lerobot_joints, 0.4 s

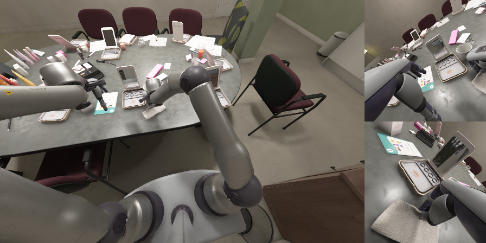R joints -24 62 91 -81 16 71, 617 73 31, -8 -4 -100, 90 43 -9, 0, tips 15 39 137, 23 55 138, 6 54 138, -12 53 134. L joints -4 15 121 -79 25 76, 537 274 228, 0 0 -100, -99 -17 0, 106, tips 16 12 136, 28 -115 137, 5 -116 138, -18 -116 134. Camera 37 -16 689, 52 -12 -85, -23 -97 0
{"right_j1.pos": -24.2, "right_j2.pos": 61.8, "right_j3.pos": 91.0, "right_j4.pos": -81.4, "right_j5.pos": 15.8, "right_j6.pos": 71.2, "right_grip.pos": 0, "right_thumb_x.pos": 15.3, "right_thumb_y.pos": 39.2, "right_thumb_z.pos": 137.5, "right_index_x.pos": 22.7, "right_index_y.pos": 55.0, "right_index_z.pos": 138.1, "right_middle_x.pos": 5.5, "right_middle_y.pos": 53.9, "right_middle_z.pos": 138.0, "right_ring_x.pos": -12.0, "right_ring_y.pos": 53.3, "right_ring_z.pos": 134.2, "left_j1.pos": -4.0, "left_j2.pos": 15.3, "left_j3.pos": 121.1, "left_j4.pos": -78.6, "left_j5.pos": 24.8, "left_j6.pos": 76.0, "left_grip.pos": 100, "left_thumb_x.pos": 16.5, "left_thumb_y.pos": 12.1, "left_thumb_z.pos": 135.8, "left_index_x.pos": 28.4, "left_index_y.pos": -114.9, "left_index_z.pos": 137.3, "left_middle_x.pos": 5.5, "left_middle_y.pos": -115.6, "left_middle_z.pos": 137.8, "left_ring_x.pos": -17.6, "left_ring_y.pos": -116.0, "left_ring_z.pos": 133.8}

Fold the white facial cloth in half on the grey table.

{"right_j1.pos": -24.2, "right_j2.pos": 61.8, "right_j3.pos": 91.0, "right_j4.pos": -81.4, "right_j5.pos": 15.8, "right_j6.pos": 71.2, "right_grip.pos": 27, "right_thumb_x.pos": 16.3, "right_thumb_y.pos": 29.2, "right_thumb_z.pos": 137.1, "right_index_x.pos": 24.3, "right_index_y.pos": 76.4, "right_index_z.pos": 138.6, "right_middle_x.pos": 5.5, "right_middle_y.pos": 74.1, "right_middle_z.pos": 137.3, "right_ring_x.pos": -13.2, "right_ring_y.pos": 70.0, "right_ring_z.pos": 134.2, "left_j1.pos": -4.0, "left_j2.pos": 15.3, "left_j3.pos": 121.1, "left_j4.pos": -78.5, "left_j5.pos": 24.8, "left_j6.pos": 76.0, "left_grip.pos": 100, "left_thumb_x.pos": 16.5, "left_thumb_y.pos": 12.1, "left_thumb_z.pos": 135.8, "left_index_x.pos": 28.4, "left_index_y.pos": -114.9, "left_index_z.pos": 137.3, "left_middle_x.pos": 5.5, "left_middle_y.pos": -115.6, "left_middle_z.pos": 137.8, "left_ring_x.pos": -17.6, "left_ring_y.pos": -116.0, "left_ring_z.pos": 133.8}
